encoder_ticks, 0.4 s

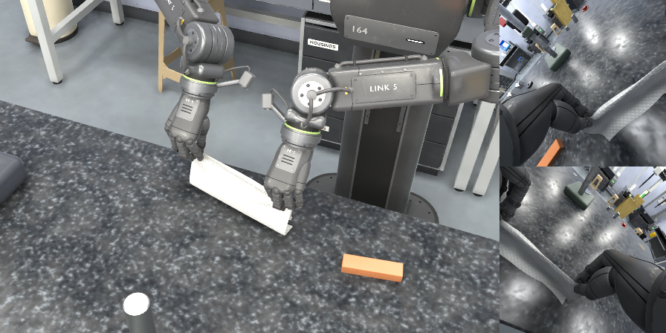R joints 115 55 -119 109 74 -64 65, 537 -248 95, -13 1 -99, 98 -11 -13, 0, tips 12 33 105, 18 41 105, 5 42 105, -11 38 102, -23 39 92. L joints 98 5 -101 78 71 -71 72, 572 -75 77, -13 2 -99, -99 11 13, 0, tips 13 -32 105, 18 -42 106, 4 -41 106, -11 -38 103, -23 -40 92. Torso joints 656. Camera 1239 143 836, -66 -27 -70, -38 93 0
3361,2679,695,3293,2890,1324,2785,0,12,33,105,18,41,105,5,42,105,-11,38,102,-23,39,92,3160,2108,900,2934,2859,1244,2865,0,13,-32,105,18,-42,106,4,-41,106,-11,-38,103,-23,-40,92,656

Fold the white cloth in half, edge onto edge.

3360,2683,694,3300,2888,1323,2788,1,16,58,93,16,26,98,4,34,101,-11,39,103,-23,39,92,3160,2109,898,2938,2860,1243,2867,0,16,-57,93,16,-27,98,4,-34,101,-11,-38,103,-23,-40,92,656
